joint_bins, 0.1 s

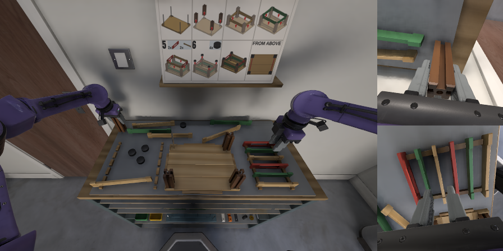R joints 158 60 18 112 -40 -88 -34, 451 -360 132, 0 0 -100, -100 2 0, 26. L joints 121 38 33 70 -38 -62 26, 656 364 79, 26 -2 -97, 7 100 0, 37. Torso joints 754. Base. Camera 130 -1 590, 69 -1 -72, -1 -100 0

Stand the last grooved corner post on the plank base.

128 128 128 128 128 128 128 72 128 128 128 128 128 128 128 0 128 128 128 128
